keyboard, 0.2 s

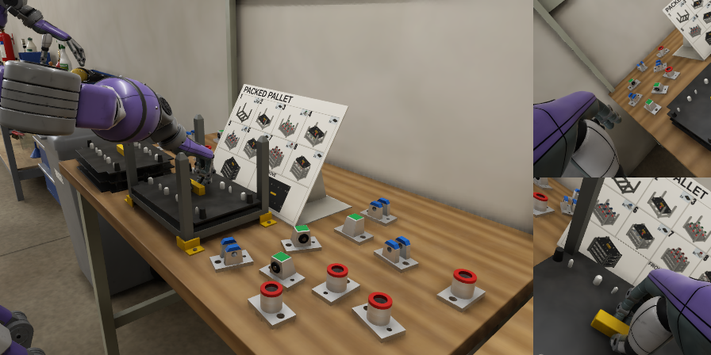R -172 378 932, -3 100 5, 77 -1 64, 11, tips 15 34 123, 23 60 125, 6 60 124, -10 43 56. L -670 141 1403, 1 100 1, -92 1 -39, 96, tips 15 12 123, 21 -106 124, 4 -106 125, -13 -107 122. Base. Camera 451, 0 36 93, 100 0 0

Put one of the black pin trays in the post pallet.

R> f11 x11
